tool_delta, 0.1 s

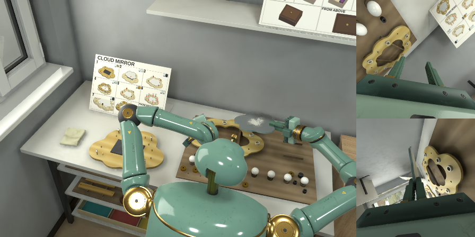R 449 1000 1147, -66 28 69, 11 95 -28, 6. L 122 947 1070, 2 56 83, -41 -75 52, 54. Base. Camera 1163, 1 65 76, 100 -2 0

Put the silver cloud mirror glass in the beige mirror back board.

R484491518500496501494 L469481499493491510494
